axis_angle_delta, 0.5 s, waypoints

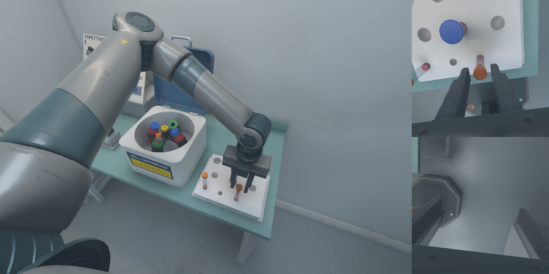R 417 -437 480, 0 0 -100, 0 -100 0, 128. L 465 31 128, -1 0 -100, -3 -100 0, 35. Base. Head 21 45. Camera 131 27 686, 66 25 -71, 35 -94 0

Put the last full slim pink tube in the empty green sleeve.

right position: 0.0 0.0 0.0; rotation: -0.82 -0.56 -0.15 0.1
left position: 0.0 0.0 -0.8; rotation: -0.90 -0.35 0.25 0.4
base: 0.0 0.0 0.0
